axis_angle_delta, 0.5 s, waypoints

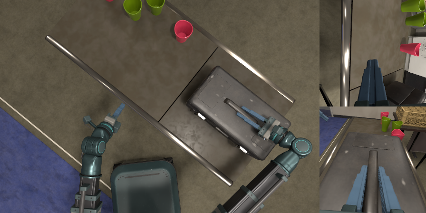R 564 -503 225, 63 63 -46, 70 -71 0, 22. L 645 -13 164, 59 -37 -72, 61 -37 70, 0. Camera 563 -171 1178, 6 0 -100, -11 -99 0

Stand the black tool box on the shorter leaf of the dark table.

right position: -0.2 0.1 0.1; rotation: 0.83 -0.55 0.05 0.5; gripper: 0.0
left position: -0.1 0.0 -0.2; rotation: -0.78 -0.63 0.06 0.1
